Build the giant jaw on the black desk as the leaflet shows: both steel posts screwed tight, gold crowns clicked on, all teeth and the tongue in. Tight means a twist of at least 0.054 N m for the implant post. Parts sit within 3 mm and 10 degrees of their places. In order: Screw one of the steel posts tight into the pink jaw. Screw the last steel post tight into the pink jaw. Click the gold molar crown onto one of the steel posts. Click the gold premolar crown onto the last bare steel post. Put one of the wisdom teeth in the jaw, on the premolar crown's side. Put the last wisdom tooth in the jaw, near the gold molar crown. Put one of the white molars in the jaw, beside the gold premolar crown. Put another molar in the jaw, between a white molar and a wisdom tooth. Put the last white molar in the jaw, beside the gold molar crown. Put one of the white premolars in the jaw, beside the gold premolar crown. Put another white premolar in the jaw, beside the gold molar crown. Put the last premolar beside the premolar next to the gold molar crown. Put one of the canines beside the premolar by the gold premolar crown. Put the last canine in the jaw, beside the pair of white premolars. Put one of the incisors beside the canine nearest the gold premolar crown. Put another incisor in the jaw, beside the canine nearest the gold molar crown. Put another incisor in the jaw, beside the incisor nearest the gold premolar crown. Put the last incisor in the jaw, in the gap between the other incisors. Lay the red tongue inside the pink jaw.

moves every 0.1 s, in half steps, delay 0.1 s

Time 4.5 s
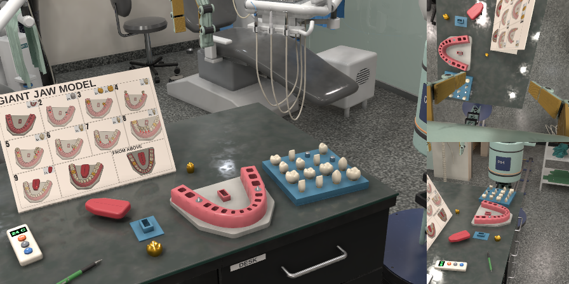C527 R477590583500600500458500591176e577443596

hold
B505500500
B516500500
B528500500
B532500500
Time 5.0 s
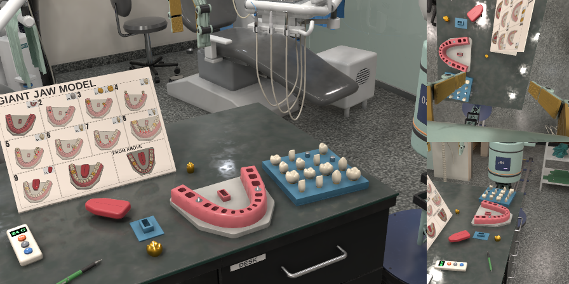C527 R474590581499600500458500591176e575443595

B524500500
hold
hold
hold
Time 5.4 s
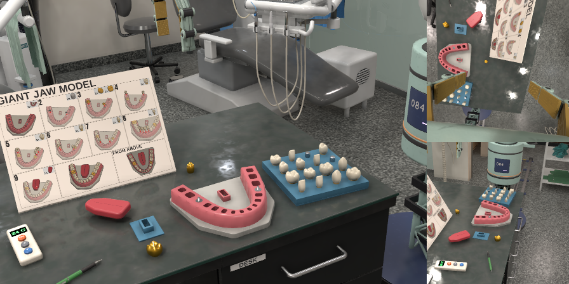C527 R466590577501600500458500591176e565443591

hold
hold
hold
R542500485500484500460
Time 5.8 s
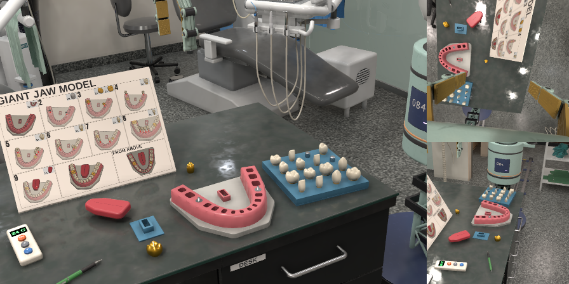C527 R467590578500600500458500591176e566443591

R586500468500466500460
R613498459500458500460
R611500460500458500500
R608506462499460496460
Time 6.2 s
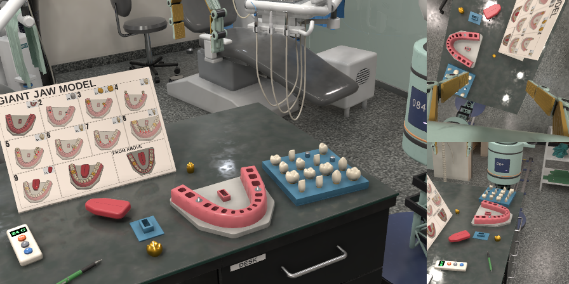C527 R484591572498600500439498579157e576436589

R608508462499460496460
R606514461499458496460
R606518463499458496460
R606524463500458494460
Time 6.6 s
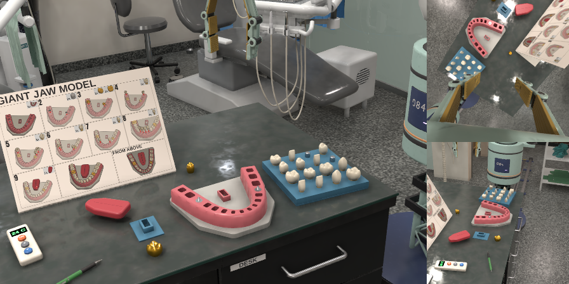C527 R505593564498600500418498557100e590428586

R604528463500460494460
R600536463499460496460
R595542466499458496464
R588550468499458496500
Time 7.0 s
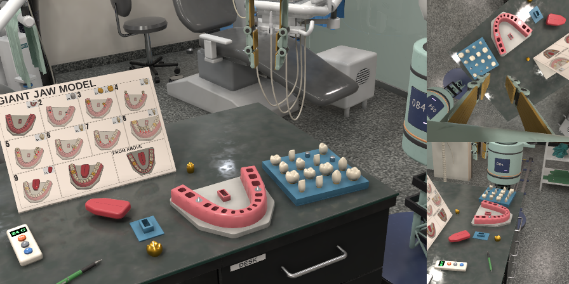C527 R527599556498600501405498531042e599424582

R579558470499458496500
R572564474499460496500
R562568478497460495500
R550574483497460495500
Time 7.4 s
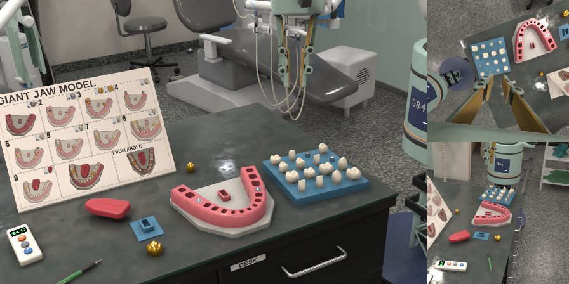C527 R543611550499600501400499502028e600425575

R541578487499458498500
R530580488498458499500
R524580490498458499500
R516580496499460498500
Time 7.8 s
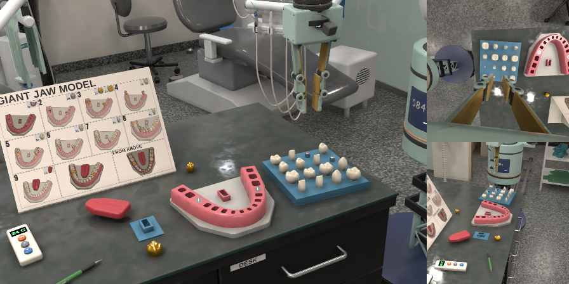C527 R550628547499600501404499472028e590432567

R507576498498462499500
R502552499498476499500
R502522501
hold
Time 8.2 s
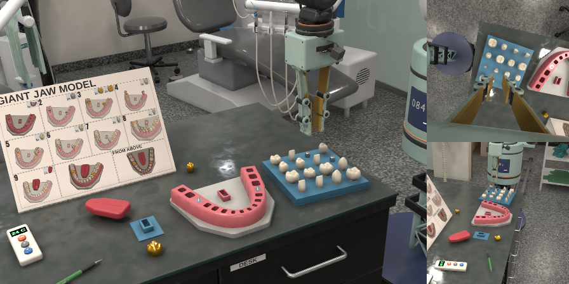C527 R552641547500600500413501451028e578442560

hold
hold
R497518532
R495540561
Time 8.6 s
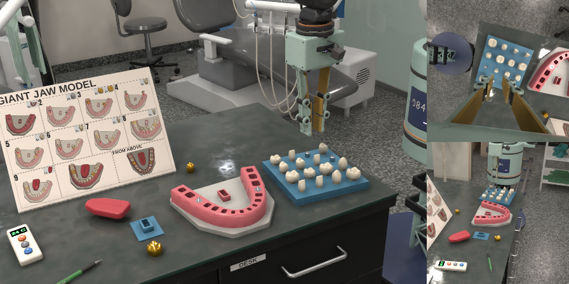C527 R552641547500600500412500452028e578442560

R494564559
R498574531
R501582511
R501578504
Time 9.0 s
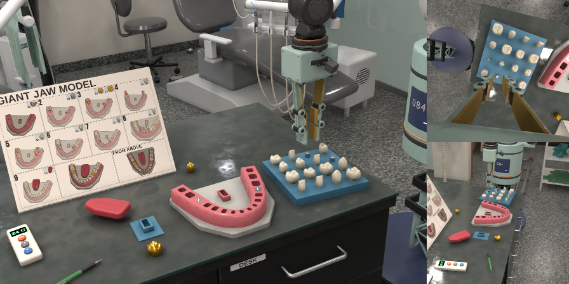C527 R551654557500600500412500452028e565451563

R502552499
R500524500
hold
hold
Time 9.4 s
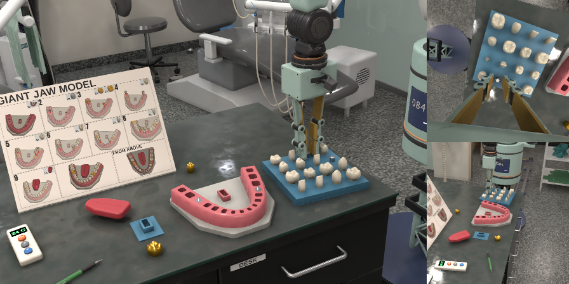C527 R551663557500600500412500452028e556461559

hold
R501500498500500500480
hold
hold
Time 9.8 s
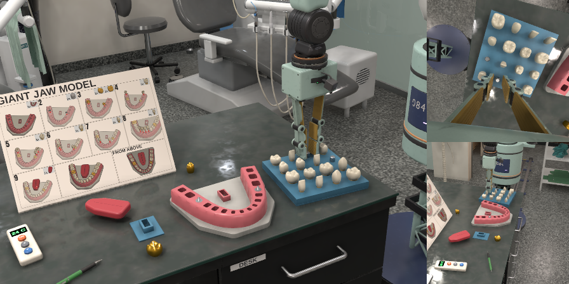C527 R551664557500600500412500452027e556461559

hold
hold
hold
R499494502
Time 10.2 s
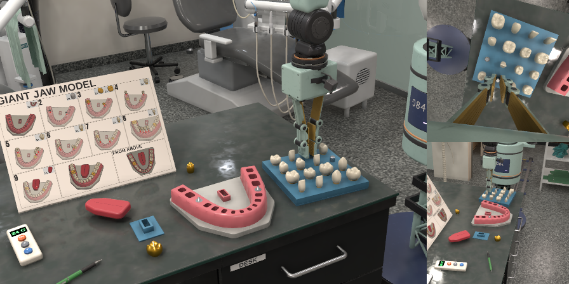C527 R551664557500600500412500452013e556461559

R500460500
R497424497500498500500
R476420481500484500500
R451444461501468498500
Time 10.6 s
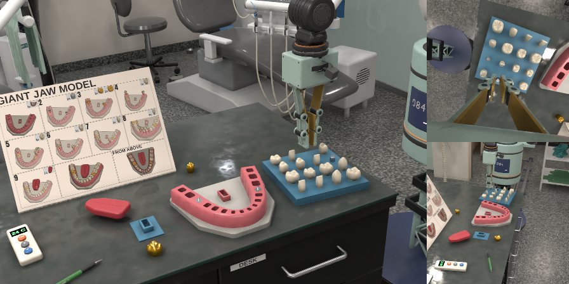C527 R551653557499600500413499450013e562454561

R428472445501460496500
R418484438500460500500
R414494435499460502500
R417498433497460503500
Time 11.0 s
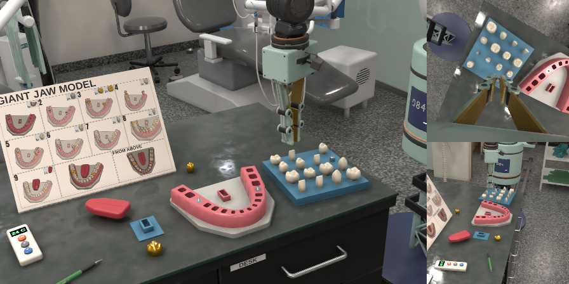C527 R536647545501600501430502429013e567450560

R415500433497460503500
R414502435497460503500
R415502433497460503500
R417502433497460503500
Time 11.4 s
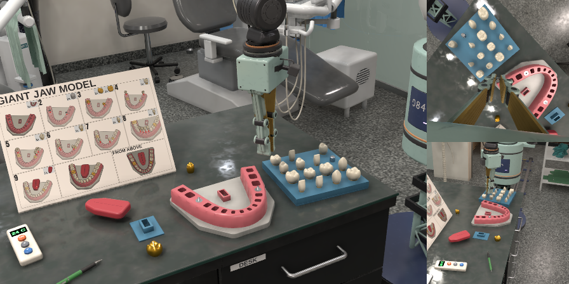C527 R518647532502600501454502411013e564455554

R416500435497460503500
R414502435497462503500
R414502435497462503500
R416504435497460503500
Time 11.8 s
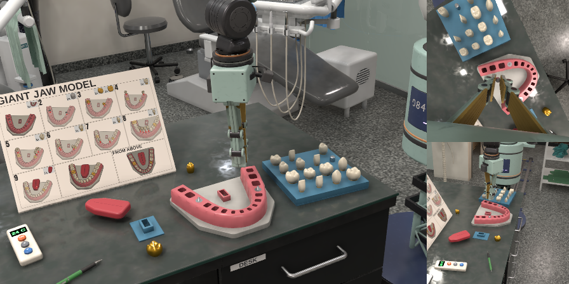C527 R501647518502600501480502402013e558463548

R418504436496460505500
R418508436496460505500
R427518442497460503500
R437528451497464503500
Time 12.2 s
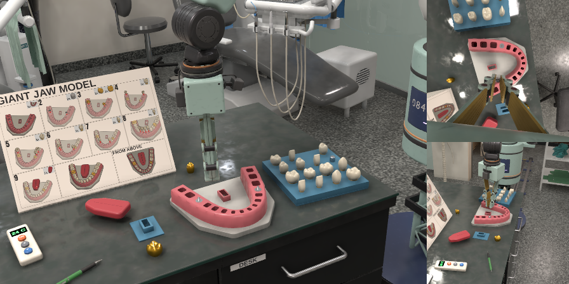C527 R484648505502600501510501400013e552473542

R462526473496478505500
R486514490496492505500
hold
hold
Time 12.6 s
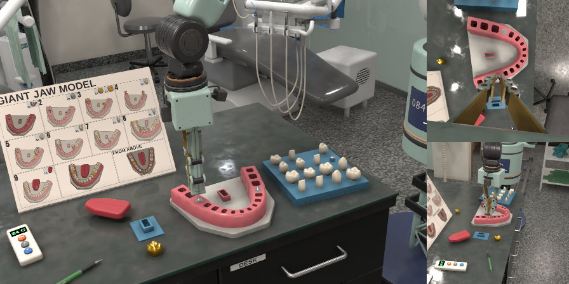C527 R478652500500600500523500403013e548482539

hold
hold
R500502500
R502506501
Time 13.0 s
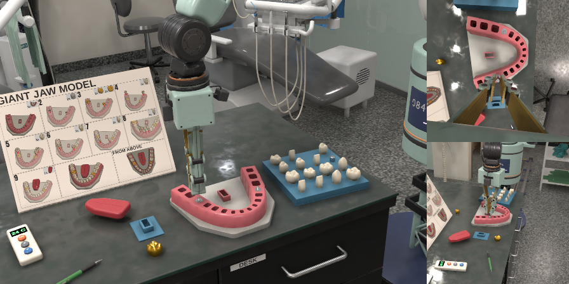C527 R478652500500600500523500403013e548481539

R504510501
R504512501
R502512501
R500512500
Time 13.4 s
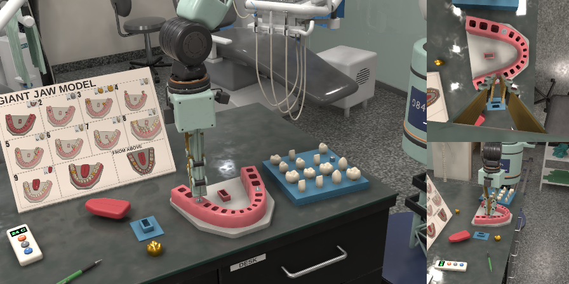C527 R478654500500600500523500403013e548482539

R500512500
R500512500
R500512500
R500510500
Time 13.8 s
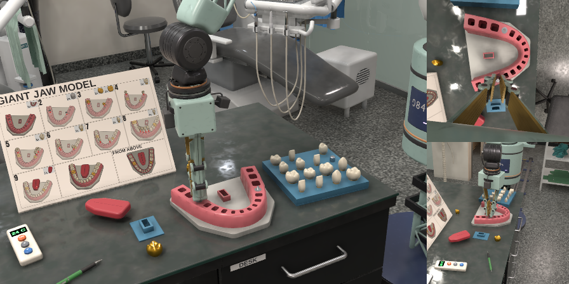C527 R478656500500600500523500403013e547483538

R500500500
hold
hold
hold
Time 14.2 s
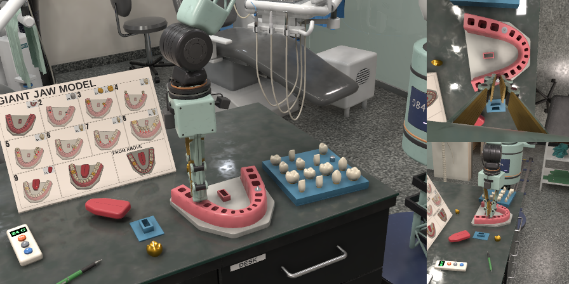C527 R478657500500600500523500403013e547483538

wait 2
R502500501500534500500
R502502501500568500500
R500502500501584498500
R500502500501584498500
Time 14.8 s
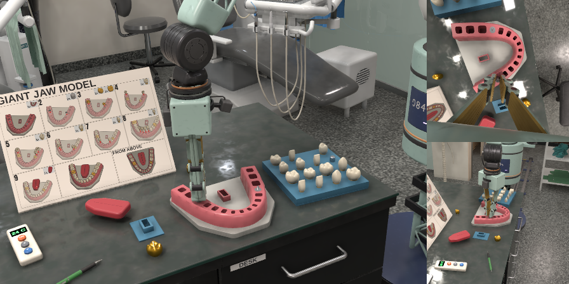C527 R478657500499600500492500400013e547483538

R502502501500584500500
R502502501499584502500
R500502500500584500500
R500502500501584498500
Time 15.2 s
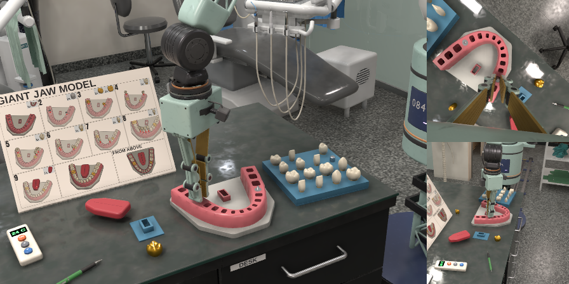C527 R478657500499600500437499422012e547483538

R502502501501586498500
R502502501500586500500
R502502501500584500500
R502502501501584498500
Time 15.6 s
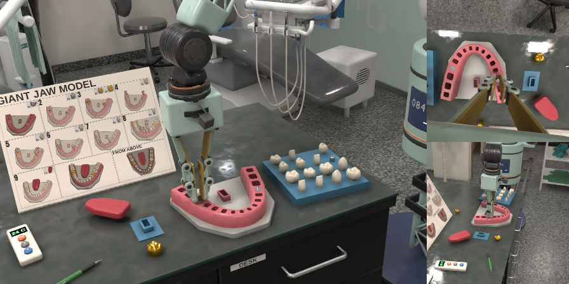C527 R478657500500600500404500473012e547484538

R502502501501584498500
R502502501500584500500
R502502501500584500500
R502502501500586500500
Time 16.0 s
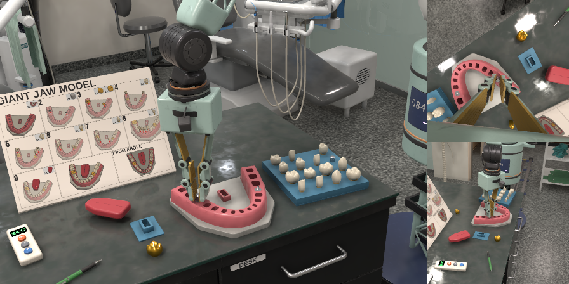C527 R478657500499600500406499533012e547484538

R502502501499586498500
R502502501501584498500
R502502501501584498500
R502502501500586500500
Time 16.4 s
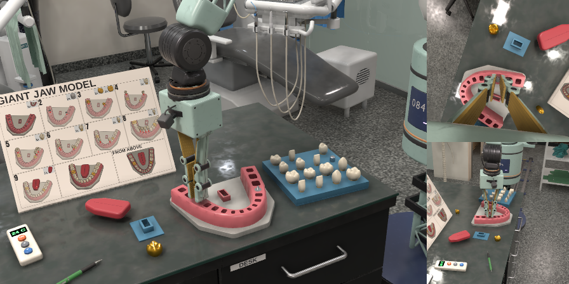C527 R478657500500600500442500581012e547484538

R502502501500586500500
R502502501500584500500
R502502501501584498500
R502502501498584499500
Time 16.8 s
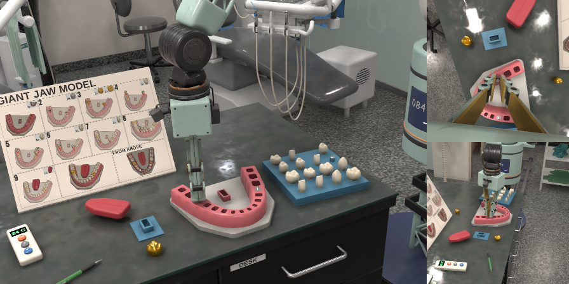C527 R478657500500600501499499600012e547484538

R502502501498584499500
R502502501500584500500
R502502501501586498500
R502502501501586498500
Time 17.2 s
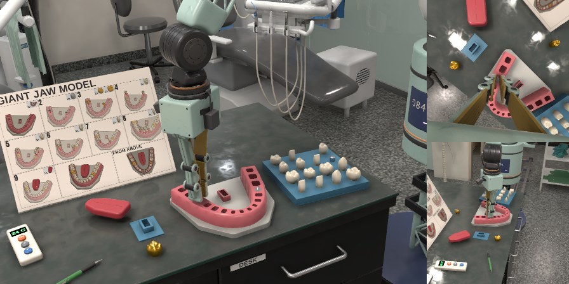C527 R478657500499600500557500582012e547484538

R502502501500584500500
R502502501500584500500
R502502501500584500500
R502502501499584498500
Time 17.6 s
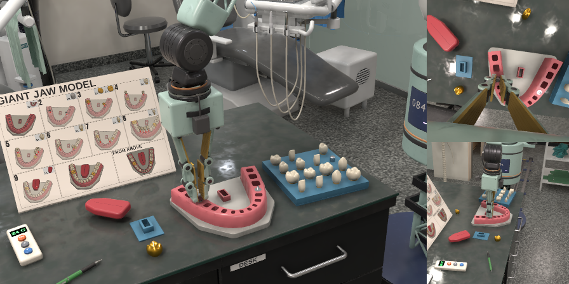C527 R478657500500600500594500534012e547484538

R502502501500584500500
R502502501500584500500
R502502501500584500500
R502502501499584498500
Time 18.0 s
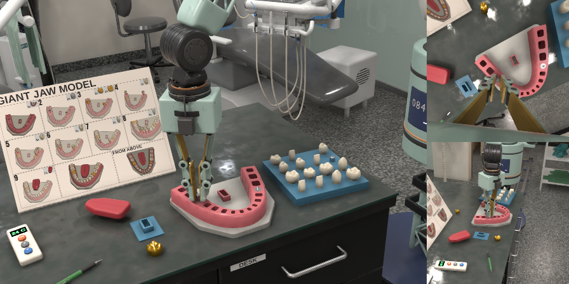C527 R478657500499600500597501474012e547484538

R502502501501586498500
R502502501500566500500
R502502501500534500500
hold
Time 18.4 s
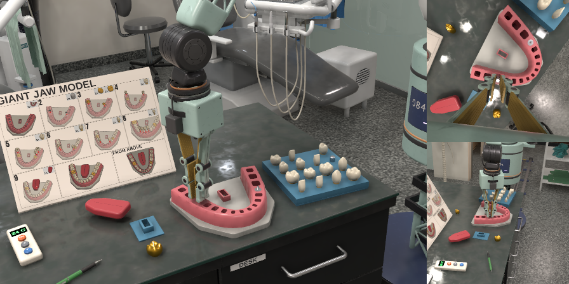C527 R478657500500600500571500429012e547484538

hold
R500500500500500500500
hold
hold
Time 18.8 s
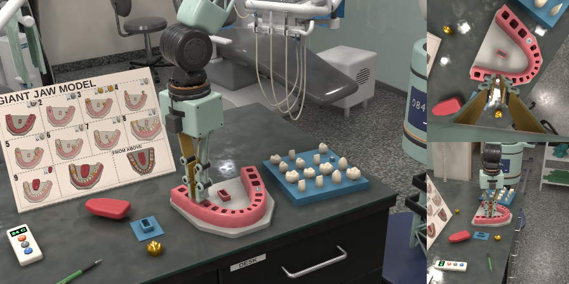C527 R478657500499600500569500428012e547484538

hold
R500500500500500500514
R500500500500500500508
hold
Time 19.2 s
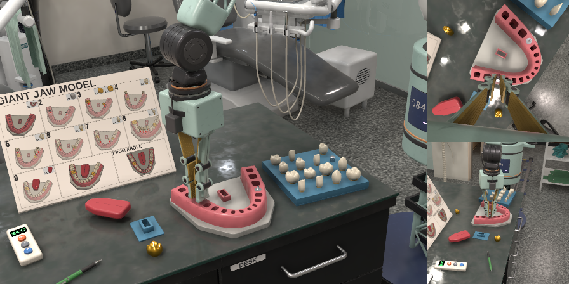C527 R478657500500600500569500428012e547484538

hold
R500500500500498500500
R500500500501472498500
R500502500501442498500
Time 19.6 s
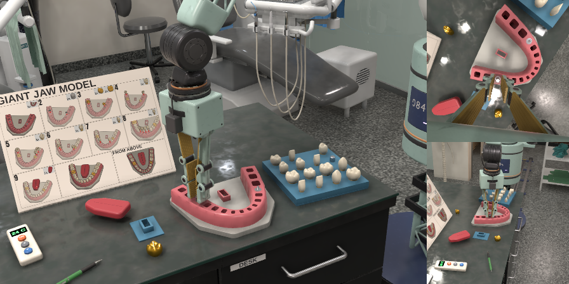C527 R478657500500600500571500429021e547484538

R500502500500422500500
R500502500500418500500
R500500500500418500500
R500500500500418500500
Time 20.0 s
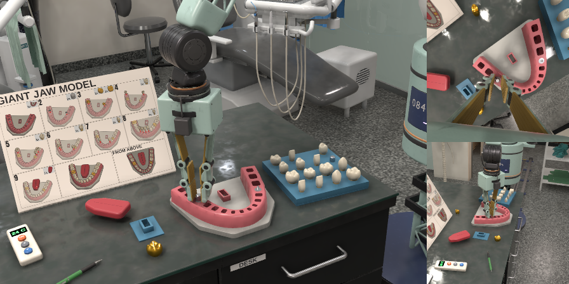C527 R478657500500600500597500477021e546484538

R500500500500416500500
R500498500500416500500
R500500500500416500500
R500500500500416500500
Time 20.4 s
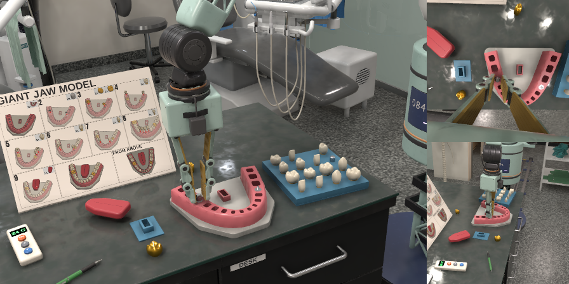C527 R478657500500600500593500537021e546484538

R500500500500418500500
R500500500500418500500
R500498500500418500500
R500500500500418500500
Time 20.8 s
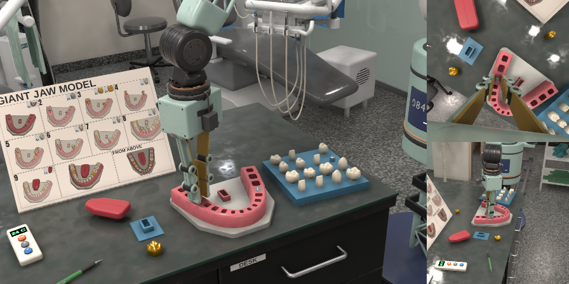C527 R478657500500600500556500583021e547484538

R500500500500416500500
R500500500500416500500
R500500500500416500500
R500500500501418498500
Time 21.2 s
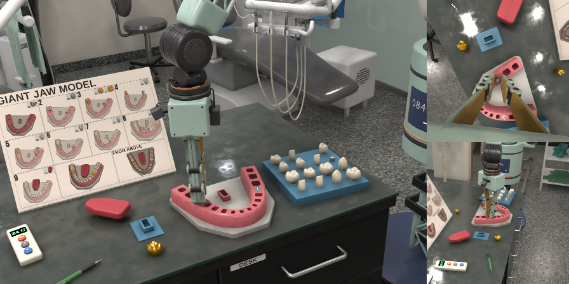C527 R478657500500600500499500600021e547484538

R500500500501418498500
R500500500500418500500
R500500500500416500500
R500500500500416500500
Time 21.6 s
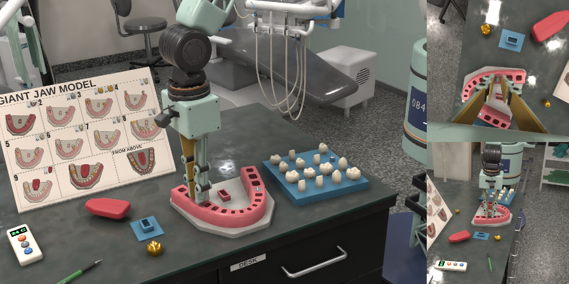C527 R478657500500600500443500582021e546484538

R500500500500418500500
R500500500500418500500
R500500500500416500500
R500500500500416500500
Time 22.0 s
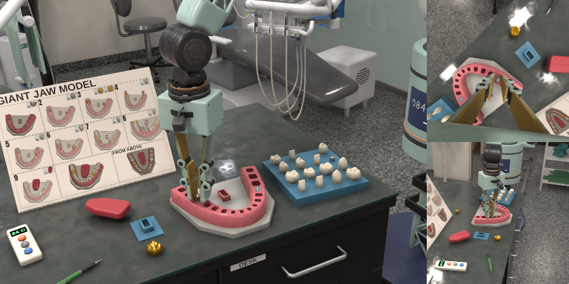C527 R478657500500600500406500535021e547484538

R500500500498418499500
R500498500498418499500
R500500500500416500500
R500500500500416500500
